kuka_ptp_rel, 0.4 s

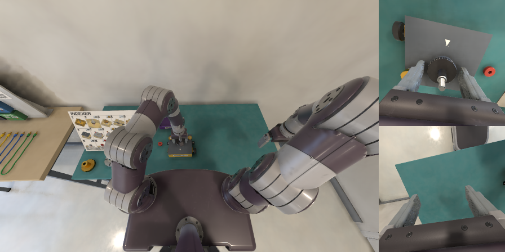R joints 45 -1 23 119 0 40 -45, 266 -393 305, 0 0 -100, 0 100 0, 94. L joints -21 36 37 92 0 15 22, 395 61 86, -1 0 -100, -3 100 0, 72. Torso joints 858. Base. Head 0 57. Camera 12 -2 861, 54 0 -84, 0 -100 0

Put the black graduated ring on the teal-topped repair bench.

R: PTP_REL {A1 -0.04, A2 0.03, A3 0.00, A4 -0.03, A5 -0.01, A6 0.01, A7 0.05}
L: PTP_REL {A1 0.23, A2 -0.28, A3 0.30, A4 0.32, A5 1.09, A6 -0.81, A7 -1.27}
L: GRIP(51.7)
